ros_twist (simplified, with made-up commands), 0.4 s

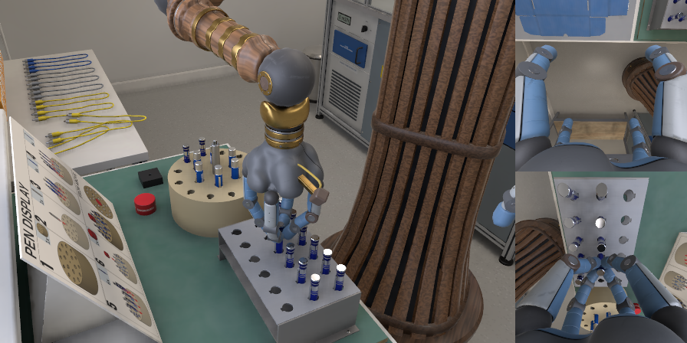R 673 -127 950, 0 0 -100, 19 -98 0, 9, tips 0 -14 178, 13 0 178, 0 15 178, -15 0 178. L 701 294 1148, 0 0 -100, 20 -98 0, 195, tips 0 110 179, 110 0 179, 0 -110 179, -110 0 179. Camera 1229 142 1482, -72 -41 -56, -50 87 1

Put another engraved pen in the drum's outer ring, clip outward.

right_twist: {linear: {x: -0.003, y: -0.013, z: 0.245}, angular: {x: 0.00, y: 0.00, z: -0.02}}
right_gripper: {position: 0.000}
right_thumb: {thumb_x: 0.000, thumb_y: -0.001, thumb_z: 0.000}
right_index: {index_x: -0.005, index_y: 0.000, index_z: -0.003}
right_middle: {middle_x: 0.000, middle_y: -0.003, middle_z: -0.003}
right_ring: {ring_x: 0.003, ring_y: 0.000, ring_z: -0.003}
left_twist: {linear: {x: 0.000, y: -0.001, z: 0.000}, angular: {x: 0.00, y: 0.00, z: 0.00}}
left_gripper: {position: 0.195}
left_thumb: {thumb_x: 0.000, thumb_y: 0.000, thumb_z: 0.000}
left_index: {index_x: 0.000, index_y: 0.000, index_z: 0.000}
left_middle: {middle_x: 0.000, middle_y: 0.000, middle_z: 0.000}
left_ring: {ring_x: 0.000, ring_y: 0.000, ring_z: 0.000}
